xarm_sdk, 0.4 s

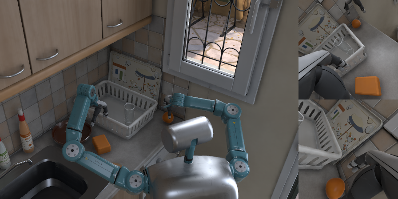R 653 -42 1044, 21 0 -98, 98 -1 21, 94, tips 15 -7 124, 22 102 126, 4 101 125. L 495 366 1139, -13 12 -98, -76 62 17, 96, tips 15 12 123, 21 -106 124, 4 -106 125. Camera -846 409 2208, 80 -18 -57, -19 -98 4
right.set_servo_cartesian([652.9, -41.7, 1043.7, 168.0, 0.1, 89.4])
right.set_gripper_position(829)
right.move_thumb(15.0, -7.3, 124.5)
right.move_index(21.6, 101.5, 125.5)
right.move_middle(4.3, 101.1, 125.3)
left.set_servo_cartesian([494.9, 366.3, 1139.2, 170.1, 0.5, -129.4])
left.set_gripper_position(850)
left.move_thumb(15.1, 12.0, 123.1)
left.move_index(21.2, -105.7, 124.2)
left.move_middle(4.1, -106.2, 125.3)

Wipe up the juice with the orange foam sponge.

right.set_servo_cartesian([653.0, -41.7, 1043.3, 168.0, 0.1, 89.4])
right.set_gripper_position(827)
right.move_thumb(15.1, -7.3, 124.5)
right.move_index(21.5, 101.5, 125.5)
right.move_middle(4.6, 100.8, 125.3)
left.set_servo_cartesian([529.5, 360.0, 1052.5, 175.4, -1.7, -155.6])
